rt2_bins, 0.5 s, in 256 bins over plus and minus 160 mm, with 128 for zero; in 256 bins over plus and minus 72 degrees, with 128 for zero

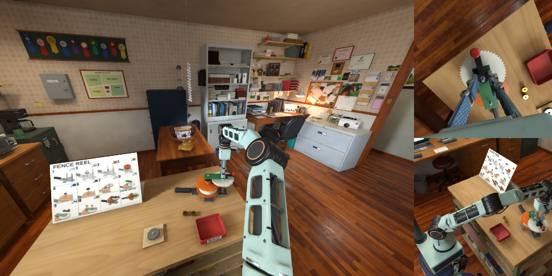R 604 -273 153, -1 1 -100, -91 41 1, 26. Camera 5 98 682, 84 -37 -39, -40 -92 0

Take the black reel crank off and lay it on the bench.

0 127 128 133 128 128 128 230
